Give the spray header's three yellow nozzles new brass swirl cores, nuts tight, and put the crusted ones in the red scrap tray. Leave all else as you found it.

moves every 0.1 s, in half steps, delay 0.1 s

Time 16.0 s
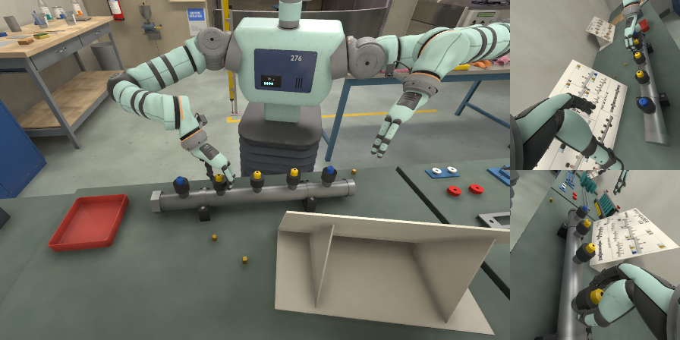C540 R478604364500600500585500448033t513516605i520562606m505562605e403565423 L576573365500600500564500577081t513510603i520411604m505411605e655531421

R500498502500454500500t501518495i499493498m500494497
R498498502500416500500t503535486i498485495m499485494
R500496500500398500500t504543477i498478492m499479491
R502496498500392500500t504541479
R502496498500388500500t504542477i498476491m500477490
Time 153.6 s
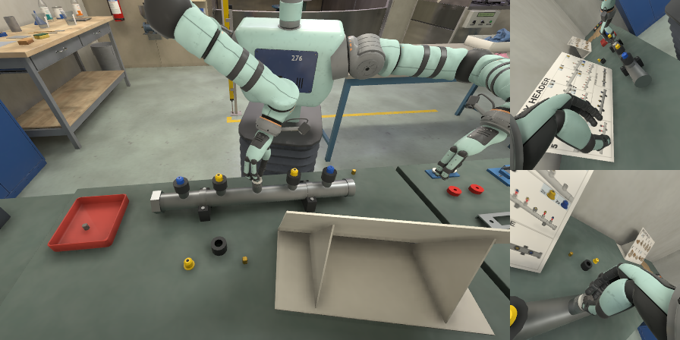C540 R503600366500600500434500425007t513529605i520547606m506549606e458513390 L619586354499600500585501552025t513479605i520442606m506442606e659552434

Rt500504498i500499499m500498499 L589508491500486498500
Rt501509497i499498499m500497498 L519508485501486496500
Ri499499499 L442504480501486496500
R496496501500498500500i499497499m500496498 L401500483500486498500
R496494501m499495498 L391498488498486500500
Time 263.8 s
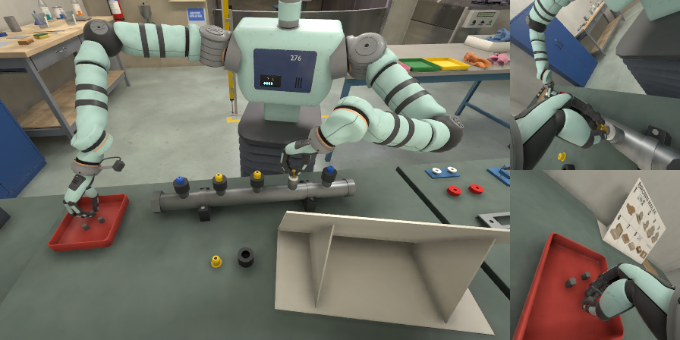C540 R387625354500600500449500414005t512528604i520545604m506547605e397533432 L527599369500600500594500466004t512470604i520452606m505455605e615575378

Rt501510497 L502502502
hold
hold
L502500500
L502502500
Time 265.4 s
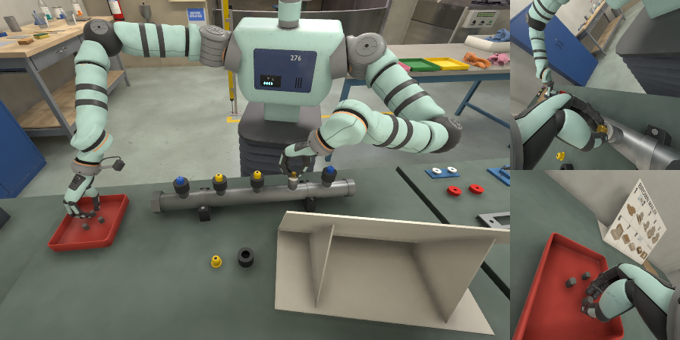C540 R387625354500600500450501413019t512522604i520552605m506554605e397533432 L527600369500600500594500467018t512477604i520445605m505447605e616575378

R504470501500502500500i500505500m499504500 L504468503498494500500t500518500i500483500m501481500
R512446500 L508442501498492500500i500489500
R523424496 L520422499500492500500t500507500i500494500
R543420487i500501500 L553434497502490500500e543456509
R564428478 L588460493502490500500e573472539
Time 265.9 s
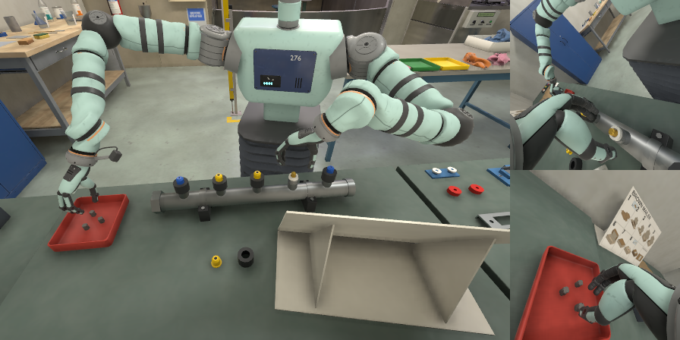C540 R390612353500600500449500414029t512518604i520560605m505561605e397525435 L530587368500600500596500473059t512497605i520425605m506425605e621565377

R586446472 L607480490500490500500m500499500e586478557
R597464468500500502500 L613492489500490500500e588478570
R597484466 L613498489502490500500e579478574
R597492466 L611498488500490498500
R597496466 L611498490500490498500
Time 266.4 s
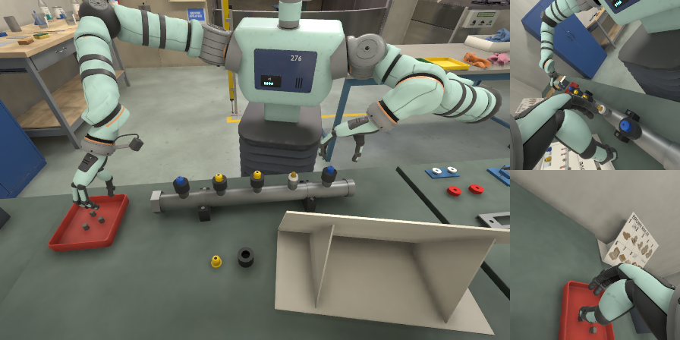C540 R414602344499600500449500414030t512518604i520560605m505561605e403522424 L559583365499600500599501483060t512497605i520424605m506424605e644558396

R597498466 L611498490500490498500
R599498468e552496432 L611498490500490498500
R599496466 L613498491500490498500e533464570
R599496466 L609498490502490498500e526470563
R599498466 L603498491502490498500e518476550
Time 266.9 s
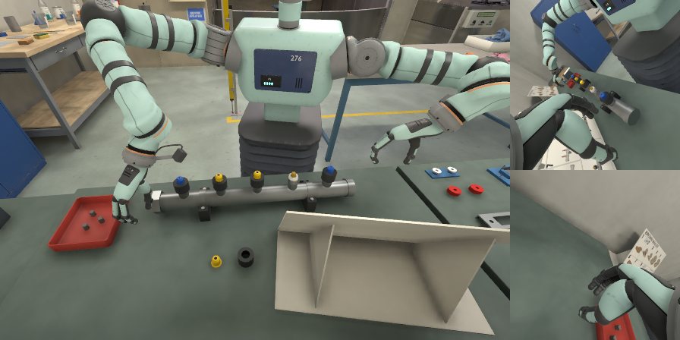C540 R441602334499600500449500414030t512518604i520560605m505561605e418521406 L589583362499600499600501493060t512497605i520424605m506424605e655547417

R597500468 L578498495500490498500e511486532
R595502465 L551496498500492498500e507496521
R593512467 L526496500501494496500
R588526470
R573546476 L499498504
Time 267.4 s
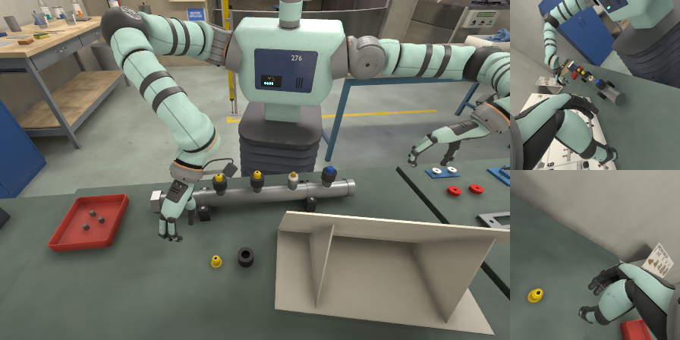C540 R468605324499600501449500414030t512518604i520560605m505561605e437525392 L604583360500600500600500500060t512497605i520424605m506424605e657546423

R552562482
R528554492
R508540499
R500520502
hold
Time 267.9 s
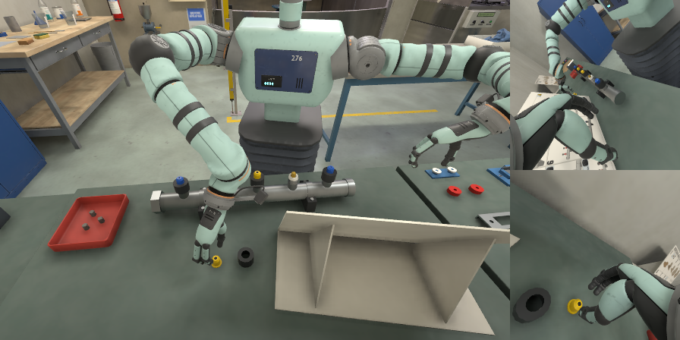C540 R478618321499600501449500414030t512518604i520560605m505561605e445535387 L604583360500600500600500500060t512497605i520424605m506424605e657546423

R497498504
hold
hold
hold
L497496504
L495494505
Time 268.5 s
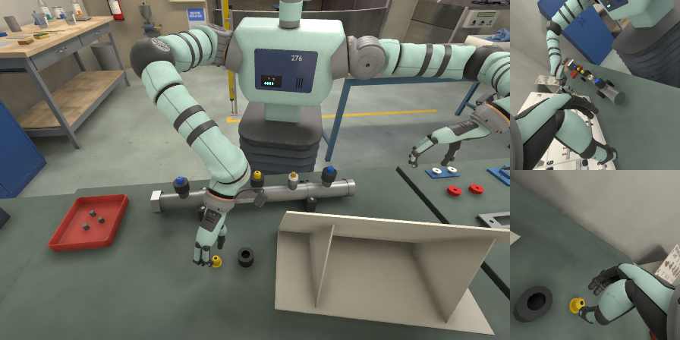C540 R478618321500600500449500414030t512518604i520560605m505561605e445535387 L604583360500600500600500500060t512497605i520424605m506424605e657546423

hold
hold
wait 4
R500516502
R499534504
R499534504
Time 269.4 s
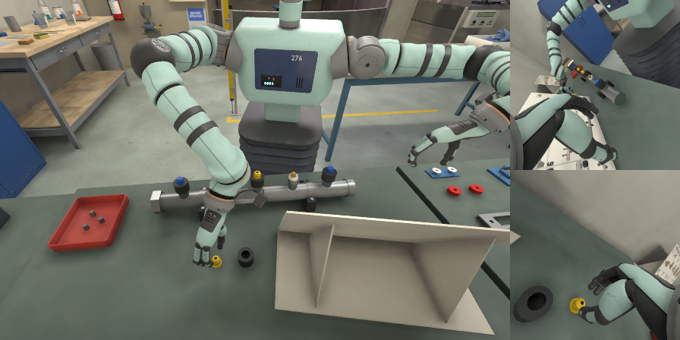C540 R478621321500600500449500414030t512518604i520560605m505561605e446538386 L604583360500600500600500500060t512497605i520424605m506424605e657546423

R499526504
R500514502
hold
hold
R497496504
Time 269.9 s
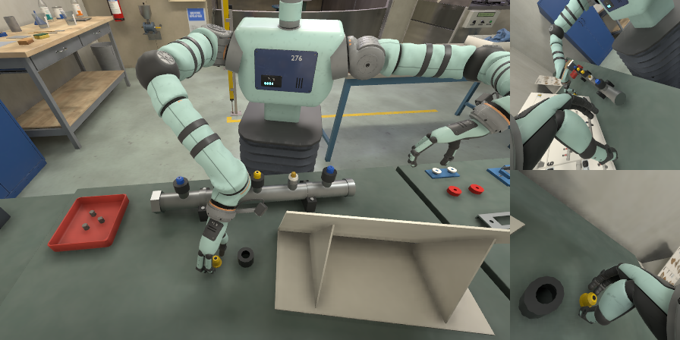C540 R479626321500600500449500414030t512518604i520560605m505561605e447541386 L604583360500600500600500500060t512497605i520424605m506424605e657546423

Rt500503500i500497500m500497500
Rt500509500i500491500m500491500
Rt500503500i500497500m500497500
Rt501506499i500497499m500497499
R500496502500498500500t500502500i500496500m500496500
Rt500503500m500495500
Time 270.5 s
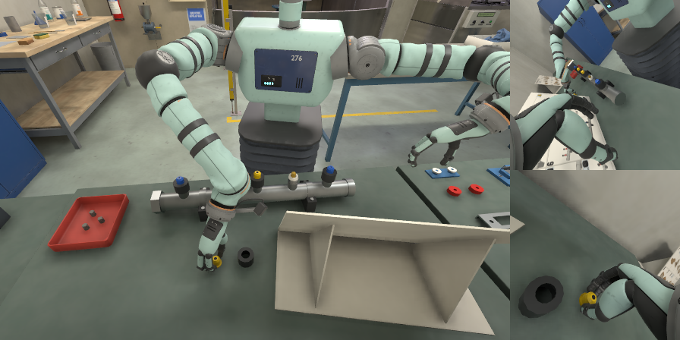C540 R478626321500600500449500414018t513525604i520555605m505556605e447541386 L604583360500600500600500500060t512497605i520424605m506424605e657546423

Rt500503500
Rt500501500i500499500m500499500
R497498504500498500500t501505499i499498499m500498499
Rt501509497i499496498m500496498
hold
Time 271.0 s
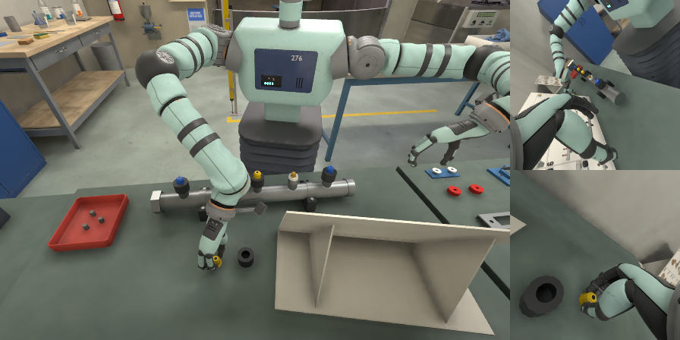C540 R478626321499600500451500413014t513526605i520552605m505552606e446541386 L604583360500600500600500500060t512497605i520424605m506424605e657546423

Rt501510497i499495499m500495498
R500496502500498498500
Rt500509498
R498494502498500500500
R498476502498504500500
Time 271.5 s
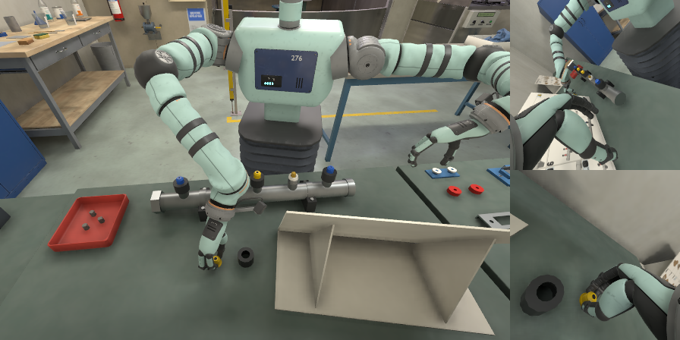C540 R479626321500600500451500413012t513527604i520551606m505552605e446540386 L604583360500600500600500500060t512497605i520424605m506424605e657546423

R497454504500506500500
R499424504
R499400504
R503388507
R512388514
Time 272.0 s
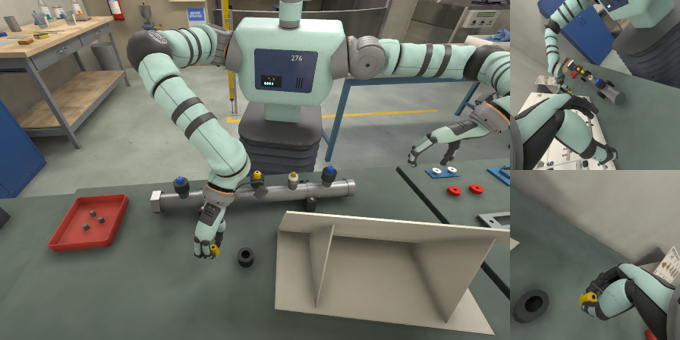C540 R479608321500600500449500414012t513527604i520551606m505552605e443526389 L604583360500600500600500500060t512497605i520424605m506424605e657546423

R527398531
R541412545
R557434560
R569456570
R574476577
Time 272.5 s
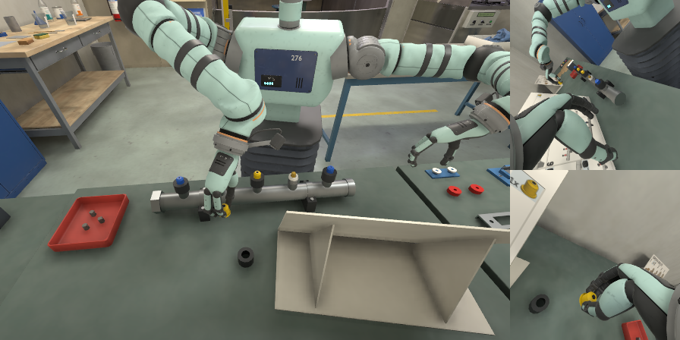C540 R490586332500600499449500414012t513527604i520551606m505552605e447510394 L604583360500600500600500500060t512497605i520424605m506424605e657546423

R576490580e543484497
R576496580
R577498582
R579498582
R577500582
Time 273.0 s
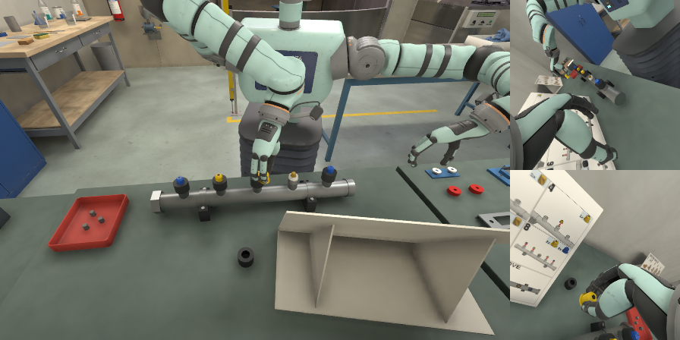C540 R511584353500600499449500414012t513527604i520551606m505552605e461505393 L604583360500600500600500500060t512497605i520424605m506424605e657546423

R572508577
R564518567
R539528543
R515530521
R503520509
